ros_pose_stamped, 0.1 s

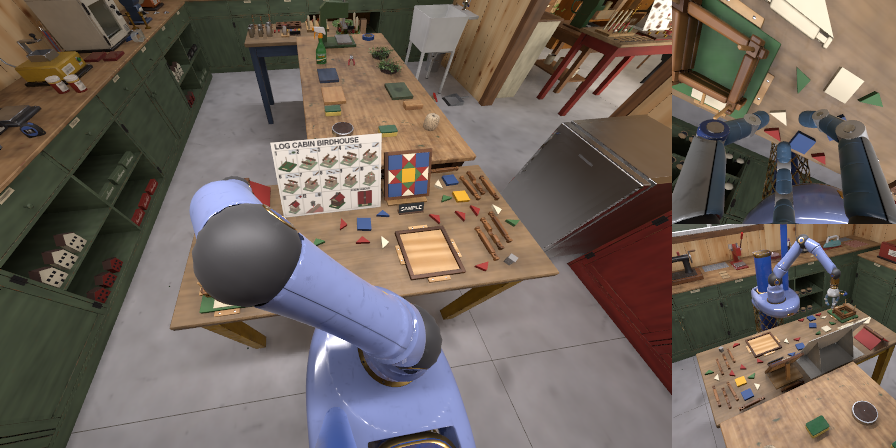R 372 323 152, -2 3 -100, 1 -100 -3, 40, tips 0 -28 146, 24 14 147, -24 14 146. Base. Head -8 55. Camera 11 141 768, 57 -8 -82, -14 -99 0
pose: {position: {x: 0.3716, y: 0.3229, z: 0.1517}, orientation: {x: -1.000, y: -0.006, z: 0.012, w: 0.017}}
gripper: {position: 0.0396}
thumb: {thumb_x: 0.0000, thumb_y: -0.0278, thumb_z: 0.1465}
index: {index_x: 0.0238, index_y: 0.0141, index_z: 0.1466}
middle: {middle_x: -0.0241, middle_y: 0.0140, middle_z: 0.1461}
base: {forward: 0.0000, left: 0.0000, turn_left: 0.000}
head: {pan: -0.140, tilt: 0.961}

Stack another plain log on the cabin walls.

pose: {position: {x: 0.3779, y: 0.2592, z: 0.1457}, orientation: {x: -1.000, y: -0.007, z: 0.013, w: 0.013}}
gripper: {position: 0.0400}
thumb: {thumb_x: 0.0000, thumb_y: -0.0277, thumb_z: 0.1465}
index: {index_x: 0.0236, index_y: 0.0143, index_z: 0.1467}
middle: {middle_x: -0.0240, middle_y: 0.0142, middle_z: 0.1462}
base: {forward: 0.0000, left: 0.0001, turn_left: 0.000}
head: {pan: -0.141, tilt: 0.960}
